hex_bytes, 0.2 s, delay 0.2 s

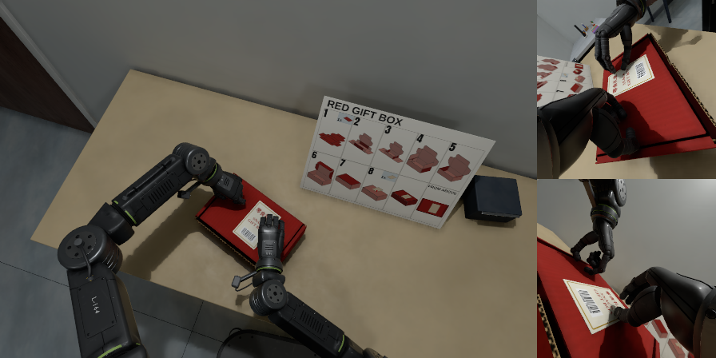R -7 932 263, 2 76 64, 3 -65 76, 14, tips 15 26 104, 18 53 105, 3 53 105, -10 54 102, -23 55 92. L -108 952 342, -8 100 3, -95 -8 31, 11, tips 14 -23 91, 14 -56 92, 5 -36 62, -9 -34 56, -18 -33 50. Base. Camera 1027, 0 92 39, 100 0 0

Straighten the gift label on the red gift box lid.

7DA83281B8008008009927EB802803800800800800800800800800800800800800800800800800800800CEB800800800800800800800800800800800800800800800800800800
